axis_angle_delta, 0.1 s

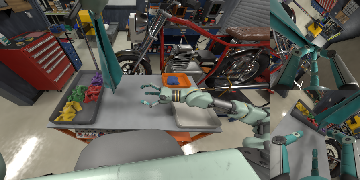R 409 -100 1126, 40 87 -30, 90 -33 28, 73, tips 0 -45 146, 39 23 147, -39 22 147. L 539 96 1491, 88 32 -34, -20 92 32, 3, tips 0 6 147, 9 -4 147, -10 -9 147. Base. Head -7 50. Camera 102 -11 1536, 64 -7 -77, -11 -99 0

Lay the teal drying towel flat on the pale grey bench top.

right position: 0.2 3.5 -0.2; rotation: 0.50 0.16 -0.85 9.4; gripper: 7.4; thumb: 0.0 0.0 0.0; index: 0.0 0.0 0.0; middle: -0.1 0.0 0.0
left position: 0.0 0.0 0.0; gripper: 2.4; thumb: 0.0 -2.3 -1.5; index: -2.7 1.5 -2.1; middle: 2.8 1.9 -2.2
base: 0.0 0.0 0.0
